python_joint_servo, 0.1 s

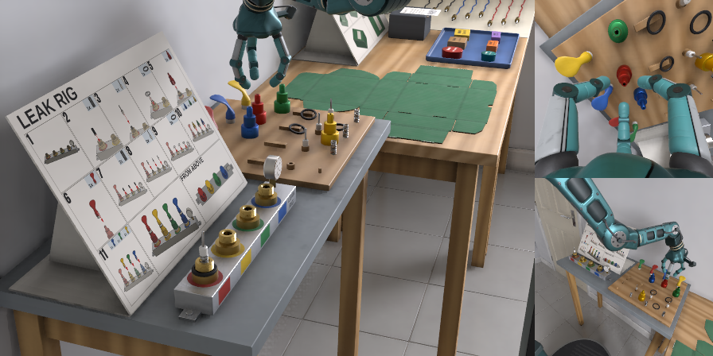R joints 39 30 66 -22 -62 -144, 466 -356 94, 0 0 -100, -35 94 0, 47, tips 0 -32 152, 28 16 153, -27 16 152. Torso joints 842. Base. Camera 262 1167 605, 11 -90 -43, -99 -12 0
arm.servo_j([0.676, 0.518, 1.149, -0.383, -1.080, -2.522])
arm.gripper.move(0.047)
arm.move_thumb(0.000, -0.032, 0.152)
arm.move_index(0.028, 0.016, 0.153)
arm.move_middle(-0.027, 0.016, 0.152)
torso.move(0.842)
base.move(0.000, 0.000, 0.000)

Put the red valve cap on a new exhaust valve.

arm.servo_j([0.674, 0.516, 1.131, -0.390, -1.059, -2.509])
